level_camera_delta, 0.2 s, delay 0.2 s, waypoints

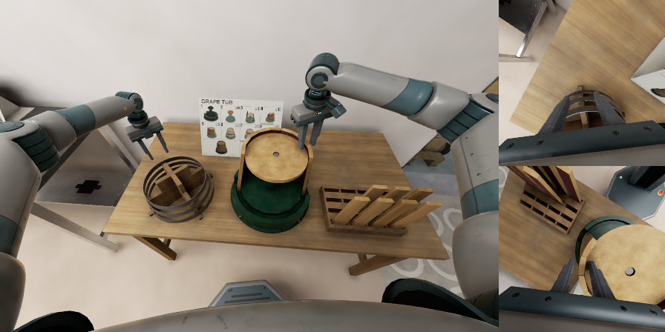R 208 480 480, 10 99 3, -95 10 -31, 36. L -419 642 578, 3 100 -4, 79 0 61, 60. Base. Head -5 52. Camera 786, 0 79 62, 100 0 0

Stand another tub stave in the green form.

R500480500 L501500500500500500500 B500499500
